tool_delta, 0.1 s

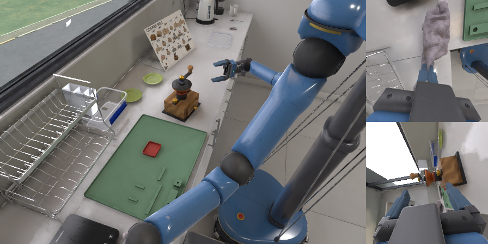R 189 728 1108, -93 0 -38, 0 100 0, 94. L -80 748 155, 0 100 0, 67 0 74, 4. Base. Camera 1737, 1 71 70, 100 -1 0

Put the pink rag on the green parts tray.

R500500500 L511505478500500497496
